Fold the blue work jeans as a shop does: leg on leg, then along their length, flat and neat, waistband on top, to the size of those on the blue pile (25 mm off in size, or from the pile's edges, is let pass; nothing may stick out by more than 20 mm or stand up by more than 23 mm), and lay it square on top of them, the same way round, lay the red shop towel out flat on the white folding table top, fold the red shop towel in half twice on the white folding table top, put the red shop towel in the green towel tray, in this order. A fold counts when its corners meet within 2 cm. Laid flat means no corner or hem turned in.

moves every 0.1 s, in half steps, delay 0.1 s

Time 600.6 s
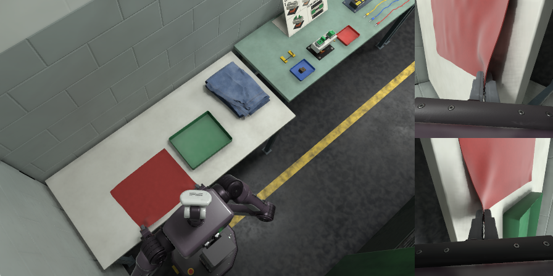C568 R486999384452564560459423550002e580956329 L404999320452564560541577451002e409952232

hold
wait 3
R502500501 L502500501
R502500504 L501502503
hold
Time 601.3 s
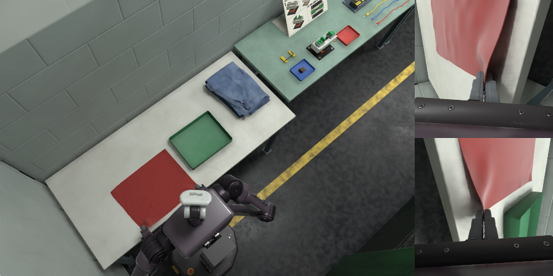C568 R486999384452564560459423550002e580956329 L404999320452564560541577450002e409952232

L502500501
R500500500
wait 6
R501500503500500500514 L499496502500500500514
L497494505
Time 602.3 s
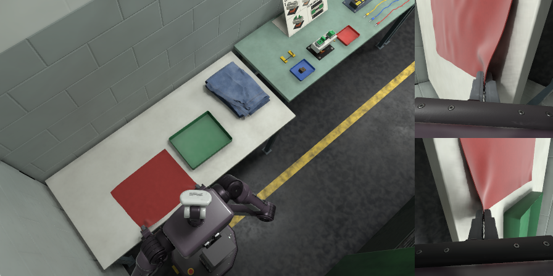C568 R486999384452564560459423550002e580956329 L404999320452564560541577451002e409952232

R498502503 L494494505
R498502503500500500522e495502494 L497492505500500500522
hold
R504500498 L505498496500500500507
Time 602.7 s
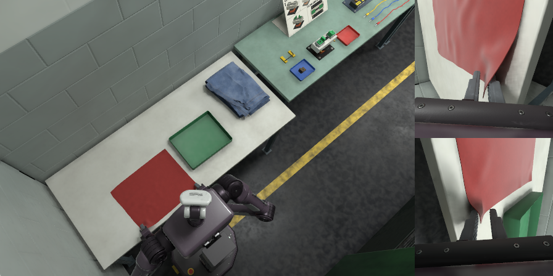C568 R486999385452564560459423550024e579956329 L403999322452564560541577451020e408952232

R511498491 L511500488
R516494484500500500506 L515500481498500499504
R521494476 L524498472
R523494470 L529498464
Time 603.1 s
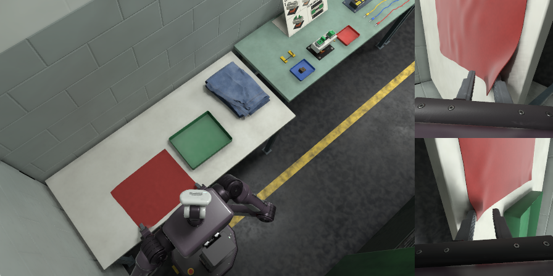C568 R488999384452564560459423550029e580955328 L404999320451564560541577451029e408951231

R522490471 L527492467
R517486478500500500504 L521486476500500500504
R513478485495500497500 L514478483495500497500
R508470491490500493500 L508468488490500493500e473470494
